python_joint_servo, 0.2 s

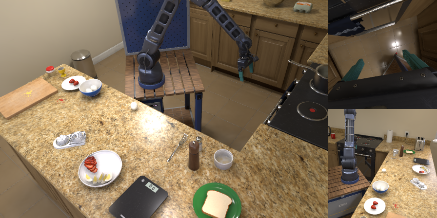R joints -63 23 9 116 -18 32 44, 379 534 972, 16 15 -97, 67 -74 -1, 110. Camera 1718 -61 1965, -75 2 -67, 10 99 -8
arm.servo_j([-1.103, 0.397, 0.156, 2.020, -0.315, 0.550, 0.766])
arm.gripper.move(0.110)

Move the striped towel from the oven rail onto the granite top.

arm.servo_j([-1.208, 0.487, 0.118, 1.922, -0.395, 0.524, 0.844])
